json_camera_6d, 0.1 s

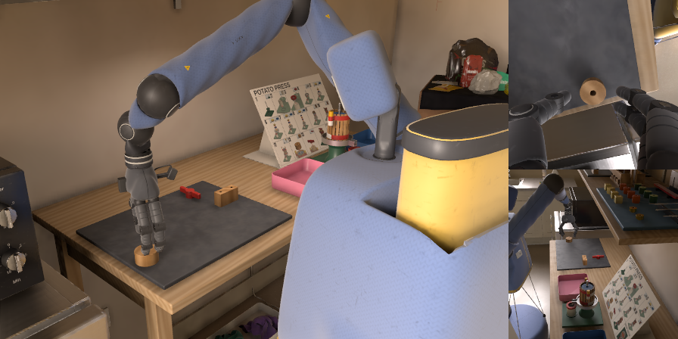R -253 154 1135, 0 93 37, 46 33 -83, 77, tips 0 -51 177, 15 49 178, -15 49 178. Base. Camera 645, 0 -93 -37
{"arm": {"position": [-0.253, 0.154, 1.135], "rotation": [0.890, -0.169, 0.423, 0.456, 0.333, -0.826], "gripper": 0.077, "thumb": [0.000, -0.051, 0.177], "index": [0.015, 0.049, 0.178], "middle": [-0.015, 0.049, 0.178]}, "base": [0.000, 0.000, 0.000]}

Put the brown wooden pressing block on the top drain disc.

{"arm": {"position": [-0.255, 0.161, 1.136], "rotation": [0.890, -0.169, 0.423, 0.455, 0.333, -0.826], "gripper": 0.078, "thumb": [0.000, -0.051, 0.177], "index": [0.015, 0.049, 0.178], "middle": [-0.015, 0.049, 0.178]}, "base": [0.000, 0.000, 0.000]}
